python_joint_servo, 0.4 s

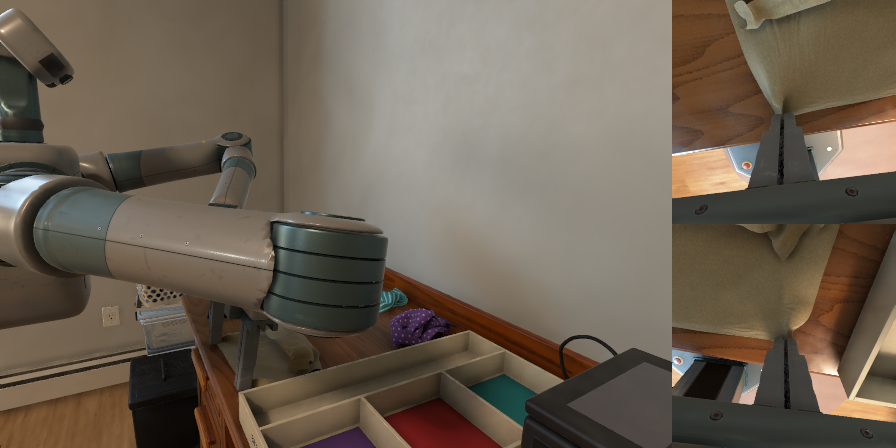R joints 88 58 -100 142 -92 84 -96, 353 -258 20, -15 0 -99, -1 -100 0, 2. L joints 103 2 -111 122 95 -63 112, 353 -67 20, -9 0 -100, -7 -100 1, 2. Torso joints 578. Base. Camera 158 -876 423, 52 84 -18, 85 -52 2
right.servo_j([1.542, 1.016, -1.749, 2.479, -1.598, 1.470, -1.668])
right.gripper.move(0.002)
left.servo_j([1.797, 0.027, -1.944, 2.137, 1.659, -1.095, 1.954])
left.gripper.move(0.002)
torso.move(0.578)
base.move(0.000, 0.000, 0.000)

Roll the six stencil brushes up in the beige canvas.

right.servo_j([1.607, 1.008, -1.690, 2.403, -1.421, 1.524, -1.916])
right.gripper.move(0.003)
left.servo_j([1.796, 0.082, -1.849, 2.029, 1.875, -1.196, 1.570])
